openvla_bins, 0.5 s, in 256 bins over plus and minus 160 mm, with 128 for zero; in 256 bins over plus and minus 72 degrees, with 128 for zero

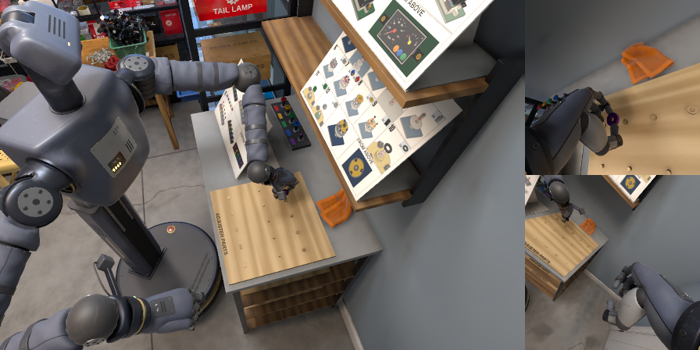R -172 294 690, 1 58 81, 93 -31 22, 11, tips 17 28 107, 17 66 108, 6 43 74, -10 40 66, -21 39 60. L 83 67 1198, 1 59 81, -82 46 -33, 11, tips 18 -28 107, 18 -64 108, 6 -45 63, -10 -43 56, -22 -42 51. Base. Camera 1082, -1 -58 -81

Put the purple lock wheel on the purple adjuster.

128 128 128 128 128 128 31 128 128 128 128 128 128 128 128 128 128 128 128 128 128 128 199 63 175 128 113 107 0 128 128 128 128 128 128 128 128 128 128 128 128 128 128 128 128 128 128
